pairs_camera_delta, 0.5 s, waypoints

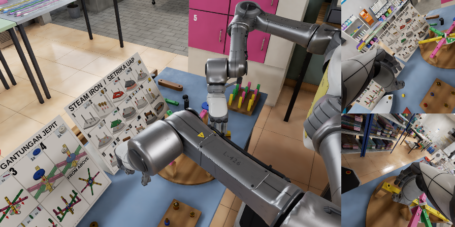R 180 69 992, 2 78 63, -5 63 -78, 28, tips 15 28 134, 26 73 136, 7 73 135, -11 44 70. L -79 154 679, 2 75 66, 61 51 -61, 32, tips 15 -27 134, 25 -75 135, 7 -75 135, -11 -44 71. Base. Camera 804, -2 -76 -66

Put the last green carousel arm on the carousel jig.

R: position x=-1 y=-14 z=-11 grip=+1 thumb thumb_x=+0 thumb_y=+0 thumb_z=+0 index index_x=+0 index_y=+0 index_z=+0 middle middle_x=+0 middle_y=+0 middle_z=+0 ring ring_x=+0 ring_y=+0 ring_z=+0 | L: position x=+0 y=+0 z=+0 rotation rx=+0.1 ry=-0.2 rz=-0.3 grip=-1 thumb thumb_x=+0 thumb_y=+1 thumb_z=+0 index index_x=+0 index_y=+1 index_z=+0 middle middle_x=+0 middle_y=+0 middle_z=+0 ring ring_x=+0 ring_y=+0 ring_z=+0 | base forward=+1 left=+0 turn_left=+0.0
